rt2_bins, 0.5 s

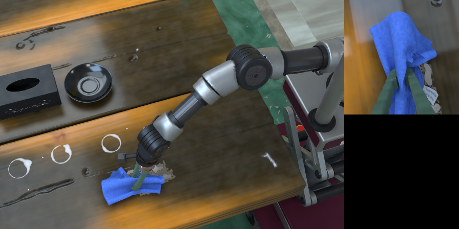R 2 764 782, -1 26 -97, 100 0 -1, 6. Camera -688 908 2354, 49 -19 -85, -32 -95 2

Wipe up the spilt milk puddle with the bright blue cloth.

0 138 121 128 128 128 128 236
